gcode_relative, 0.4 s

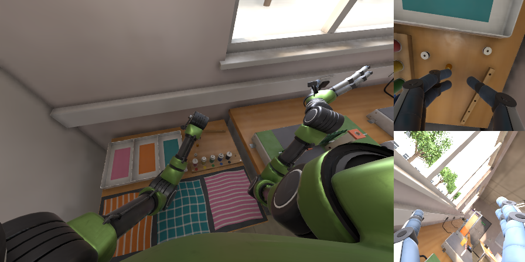R 463 -636 487, 49 -79 36, -68 -10 72, 126, tips 0 -75 146, 12 74 147, -12 74 147. L 556 -84 88, -1 0 -100, 100 8 -1, 26, tips 0 22 145, 12 -22 146, -12 -20 146. Base. Head -10 55. Camera 104 -15 791, 56 -10 -82, -17 -98 0

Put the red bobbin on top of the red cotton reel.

T2 G91 G1 X44.1 Y38.9 Z-28.2 A0.0 B0.3 C0.8 S27.2
